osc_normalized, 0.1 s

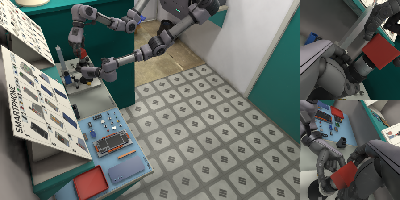R 644 -152 1099, 3 -3 -100, 69 72 0, 60, tips 14 10 124, 24 86 125, 5 84 125, -11 40 60, -27 38 55. L 647 -146 1007, -12 -97 -23, -99 13 -3, 37, tips 15 -22 124, 23 -74 125, 5 -74 125, -12 -43 56, -28 -40 51. Base. Camera 977 945 1857, -43 -53 -73, -81 59 5

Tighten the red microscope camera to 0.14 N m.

[0.003, 0.000, -0.001, -0.008, -0.008, 0.309, -0.63, 0.000, -0.016, 0.000, 0.002, 0.029, 0.000, 0.000, 0.011, 0.000, 0.001, 0.000, 0.011, 0.000, 0.000, 0.000, 0.000, 0.000, 0.000, 0.000, 0.000, 0.000, 0.53, 0.000, 0.000, 0.000, 0.000, -0.001, 0.006, 0.000, 0.000, 0.000, 0.000, 0.000, 0.000, 0.000, 0.000, 0.000, 0.000, 0.000, 0.000]
